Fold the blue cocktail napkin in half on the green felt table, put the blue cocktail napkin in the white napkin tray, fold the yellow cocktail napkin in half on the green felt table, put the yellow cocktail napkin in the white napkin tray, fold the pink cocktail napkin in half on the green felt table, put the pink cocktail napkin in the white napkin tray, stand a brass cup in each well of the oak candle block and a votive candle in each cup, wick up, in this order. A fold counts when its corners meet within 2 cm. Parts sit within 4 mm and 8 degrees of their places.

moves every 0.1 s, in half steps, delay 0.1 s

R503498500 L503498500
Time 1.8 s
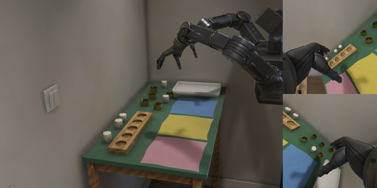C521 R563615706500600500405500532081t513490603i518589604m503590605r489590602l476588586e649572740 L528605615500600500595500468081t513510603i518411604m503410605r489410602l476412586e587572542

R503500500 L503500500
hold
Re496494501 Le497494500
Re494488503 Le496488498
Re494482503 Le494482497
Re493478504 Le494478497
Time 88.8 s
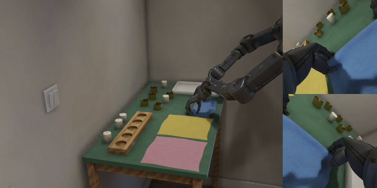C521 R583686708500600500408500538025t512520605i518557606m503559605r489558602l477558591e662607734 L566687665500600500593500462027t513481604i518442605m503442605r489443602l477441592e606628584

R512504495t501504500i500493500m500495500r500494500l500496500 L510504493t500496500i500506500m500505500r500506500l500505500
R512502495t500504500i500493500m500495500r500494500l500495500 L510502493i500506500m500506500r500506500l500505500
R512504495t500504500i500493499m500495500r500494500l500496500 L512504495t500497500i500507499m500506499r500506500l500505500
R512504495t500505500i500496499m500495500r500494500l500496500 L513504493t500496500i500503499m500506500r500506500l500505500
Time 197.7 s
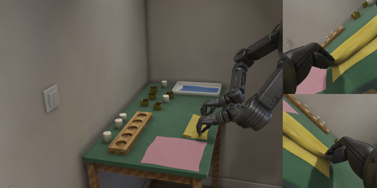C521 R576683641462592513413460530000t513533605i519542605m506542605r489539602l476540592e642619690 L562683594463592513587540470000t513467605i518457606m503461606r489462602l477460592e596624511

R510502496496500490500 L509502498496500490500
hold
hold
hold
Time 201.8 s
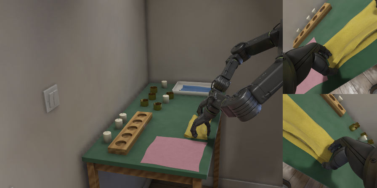C521 R580685642513599496406514532043t513512604i518567605m503567605r490568602l477569592e638610694 L564685593513599496594486468044t513489604i518433605m504433605r489432602l477431592e587616514

hold
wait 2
R507500499500498503500 L506498497
R510502496 L507498496500502500500
R516502494 L512498495
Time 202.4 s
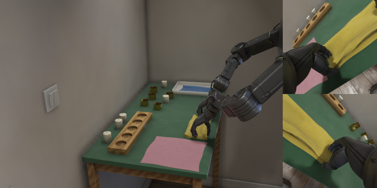C521 R580685642514599495406514532043t513512604i518567605m503567605r490568602l477569592e638610694 L564685593513599496594486468044t513489604i518433605m504433605r489432602l477431592e587616514

R519500494 L514498495
R520500495 L514498495
R520500495 L516498494
R521498494 L516498494
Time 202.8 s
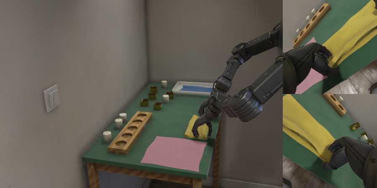C521 R582685641513599495406513531043t513512604i518567605m503567605r490568602l477569592e640611694 L566685592513599495594486468044t513489604i518433605m504433605r489432602l477431592e588616513

R520498492 L517496495
R520496492 L517494495
R519494494 L517492495
R519492494 L517492495e499494496
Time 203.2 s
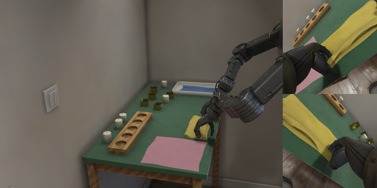C521 R585685640513599495406514531043t513512604i518567605m503567605r490568602l477569592e641611695 L568685591513599495594486468044t513489604i518433605m504433605r489432602l477431592e588616512

R519492494 L517494495e497494497
R519494494 L517494495
R520494495 L517496495
R519494494 L516496494
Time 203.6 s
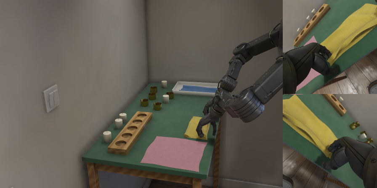C521 R588684639513599495406513531043t513512604i518567605m503567605r490568602l477569592e642611695 L571684590513599496594486468044t513489604i518433605m504433605r489432602l477431592e588615511

R517494495 L514498495
L510498496
hold
hold
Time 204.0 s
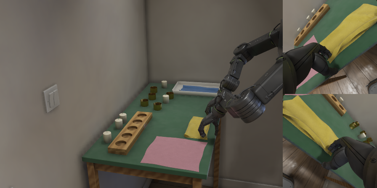C521 R590683639513599495406513531043t513512604i518567605m503567605r490568602l477569592e643612696 L573683589513599495594486468044t513489604i518433605m504433605r489432602l477431592e589615510

hold
R499498501
R494496503 L503498500
R490496504500502500500 L506498500
R488496505e489490497 L507500499
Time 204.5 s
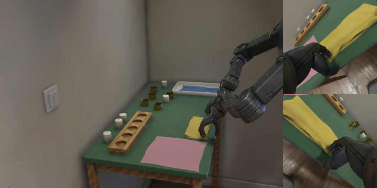C521 R590683639513599496406514532043t513512604i518567605m503567605r490568602l477569592e643612696 L573683589513599495594486468044t513489604i518433605m504433605r489432602l477431592e589615510

R487500507 L507502499
R488502505 L509502498
R491508502 L509502498
R496510501 L509502498
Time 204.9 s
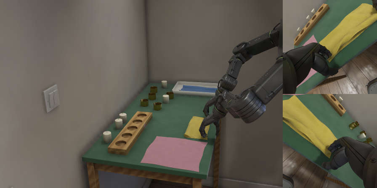C521 R587683640513599495406514532043t513512604i518567605m503567605r490568602l477569592e641610695 L574684589513599495594486468044t513489604i518433605m504433605r489432602l477431592e589615510

R501510499 L509502498
R506508497 L509502498
R510504496 L509502498
R514502495
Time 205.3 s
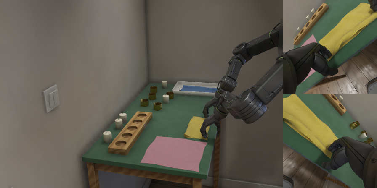C521 R587685640513599495406514532043t513512604i518567605m503567605r490568602l477569592e641611695 L575684589513599495594486468044t513489604i518433605m504433605r489432602l477431592e590616510

R517500495 L506502497
R517498495
R517496495 L504500499
R517496495 L506500500
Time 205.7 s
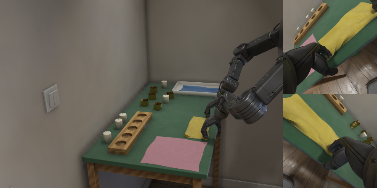C521 R590685639513599495406514532043t513512604i518567605m503567605r490568602l477569592e642612695 L576685588513599495594486468044t513489604i518433605m504433605r489432602l477431592e590616509

R517496495
R514496495 L504500499
hold
hold
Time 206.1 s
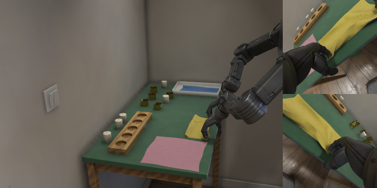C521 R592685638513599495406514532043t513512604i518567605m503567605r490568602l477569592e643612695 L576685588513599495594486468044t513489604i518433605m504433605r489432602l477431592e590616509

R503498500
hold
L503498500
hold
R500496500t500506500i500494500m500495500r500495500l500495500
R496492501t500511500i500489500m500489500r500489500l500489500
R487486504501500501500t500512500i500488500m500488500r500488500l500488500
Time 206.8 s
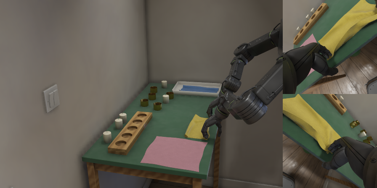C521 R592684638513599495406514532041t513513604i518566605m503566605r490567602l477568592e643612696 L576685588513599495594486468044t513489604i518433605m504433605r489432602l477431592e590616509

R480482508t500505500i500497500m500495500r500493500l500494500
R471480510503500503500t500508498i500495499m500498499r500494500l500494500
R467482511501500504500t499500500i500497500m500498500r500499500l500498500
R463486513503500506500t500503500i500496500m500496500r500498500l500498500
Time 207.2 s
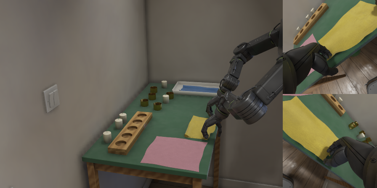C521 R589682639512599496406513532020t513523604i518557605m503556605r490555602l477557592e642611696 L576685588513599495594486468044t513489604i518433605m504433605r489432602l477431592e590616509

R463488513t501508498i500495499m500497500r500497500l500497500e485488498
R466492510503500506500t500500501i500499500r500499500l500499500e485490495
R471498507502500509500t500504499i500497499m500499499e487494495
R480502505504500510500t501511496i500493498m500496499
